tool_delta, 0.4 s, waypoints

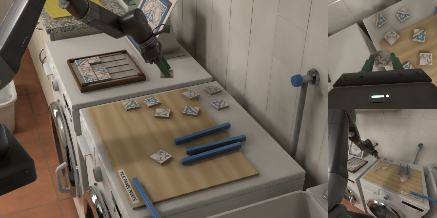R 2 834 1581, 50 86 0, 0 0 -100, 48. Base. Camera 928, -1 54 84, 100 1 0

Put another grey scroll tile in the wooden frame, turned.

R405395446509499484490
